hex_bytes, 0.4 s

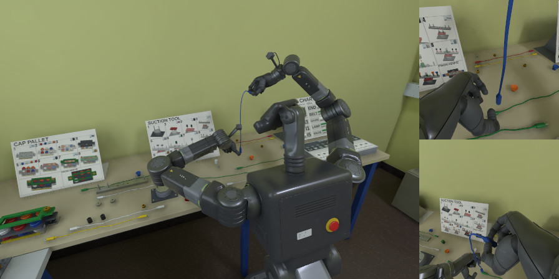R 184 283 997, -62 77 -18, -28 0 96, 1, tips 18 35 106, 19 57 108, 6 45 62, -10 43 56, -22 42 51. L 115 590 973, 55 83 14, 27 -2 -96, 19, tips 17 -23 106, 17 -71 107, 6 -44 74, -10 -40 66, -21 -39 60. Base. Camera 1496, -3 46 89, 100 6 0

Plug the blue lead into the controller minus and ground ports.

7FC7FF7FE800800800FFF8008008008008008008008008008008008008008008008C380687B7EC8137D4CDA800800800800800800800800800800800800800800800800800800
